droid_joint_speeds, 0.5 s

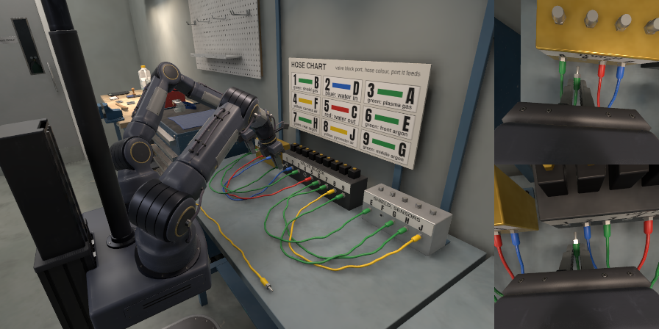R joints -34 73 6 52 -42 56 56, 606 149 69, 35 0 -94, 0 -100 0, 12. L joints 25 41 14 81 -36 38 5, 605 364 69, 34 0 -94, 1 -100 0, 12. Torso joints 530. Base. Camera -25 -769 575, 43 81 -41, 87 -49 -7

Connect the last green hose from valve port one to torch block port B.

[-0.03, 0.14, 0.01, -0.19, 0.02, 0.06, -0.05, 1.00, -0.05, 0.06, -0.04, -0.01, -0.03, -0.04, 0.06, 1.00, 0.000, 0.000, 0.000, 0.000]
